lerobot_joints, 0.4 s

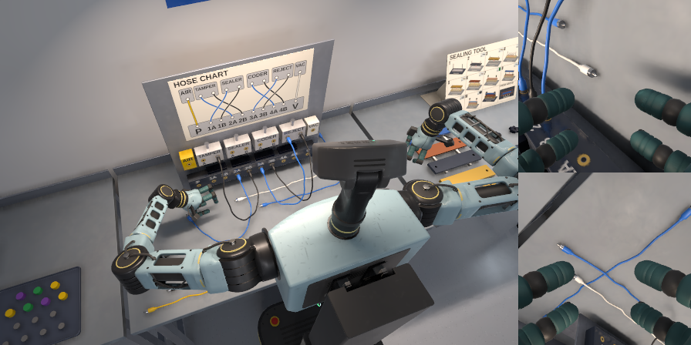R joints 80 110 -78 119 100 -84 -131, 332 -457 222, 10 12 -99, -77 64 0, 40, tips 19 -28 112, 19 28 113, -19 28 112, -19 -28 113. L joints 50 68 -72 88 125 -56 -86, 471 252 77, 10 -70 -70, -7 70 -71, 40, tips 19 28 112, 19 -28 113, -19 -28 113, -19 28 112. Torso joints 789. Base. Camera -203 256 1115, 58 -17 -80, -32 -95 -4
{"right_j1.pos": 80.4, "right_j2.pos": 110.0, "right_j3.pos": -78.4, "right_j4.pos": 118.6, "right_j5.pos": 100.0, "right_j6.pos": -84.1, "right_j7.pos": -131.3, "right_grip.pos": 36, "right_thumb_x.pos": 18.6, "right_thumb_y.pos": -28.2, "right_thumb_z.pos": 112.5, "right_index_x.pos": 18.6, "right_index_y.pos": 28.2, "right_index_z.pos": 112.6, "right_middle_x.pos": -18.6, "right_middle_y.pos": 27.9, "right_middle_z.pos": 112.3, "right_ring_x.pos": -18.6, "right_ring_y.pos": -28.4, "right_ring_z.pos": 112.6, "left_j1.pos": 49.8, "left_j2.pos": 68.0, "left_j3.pos": -71.8, "left_j4.pos": 88.2, "left_j5.pos": 124.7, "left_j6.pos": -56.3, "left_j7.pos": -86.4, "left_grip.pos": 36, "left_thumb_x.pos": 18.6, "left_thumb_y.pos": 28.0, "left_thumb_z.pos": 112.3, "left_index_x.pos": 18.6, "left_index_y.pos": -28.3, "left_index_z.pos": 112.6, "left_middle_x.pos": -18.6, "left_middle_y.pos": -28.2, "left_middle_z.pos": 112.6, "left_ring_x.pos": -18.6, "left_ring_y.pos": 28.1, "left_ring_z.pos": 112.5, "t1.pos": 789.5, "forward.pos": 0.0, "left.pos": 0.0, "turn_left.pos": 0.0}

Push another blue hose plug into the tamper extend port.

{"right_j1.pos": 80.4, "right_j2.pos": 109.9, "right_j3.pos": -78.3, "right_j4.pos": 118.6, "right_j5.pos": 100.0, "right_j6.pos": -84.2, "right_j7.pos": -131.2, "right_grip.pos": 36, "right_thumb_x.pos": 18.6, "right_thumb_y.pos": -28.4, "right_thumb_z.pos": 112.4, "right_index_x.pos": 18.6, "right_index_y.pos": 28.1, "right_index_z.pos": 112.8, "right_middle_x.pos": -18.6, "right_middle_y.pos": 28.2, "right_middle_z.pos": 112.4, "right_ring_x.pos": -18.6, "right_ring_y.pos": -28.5, "right_ring_z.pos": 112.1, "left_j1.pos": 61.4, "left_j2.pos": 68.5, "left_j3.pos": -80.1, "left_j4.pos": 97.3, "left_j5.pos": 84.9, "left_j6.pos": -68.1, "left_j7.pos": -46.0, "left_grip.pos": 36, "left_thumb_x.pos": 18.6, "left_thumb_y.pos": 28.1, "left_thumb_z.pos": 112.4, "left_index_x.pos": 18.6, "left_index_y.pos": -28.5, "left_index_z.pos": 112.7, "left_middle_x.pos": -18.6, "left_middle_y.pos": -28.6, "left_middle_z.pos": 113.0, "left_ring_x.pos": -18.6, "left_ring_y.pos": 28.3, "left_ring_z.pos": 112.6, "t1.pos": 789.4, "forward.pos": 0.1, "left.pos": 0.0, "turn_left.pos": 0.0}
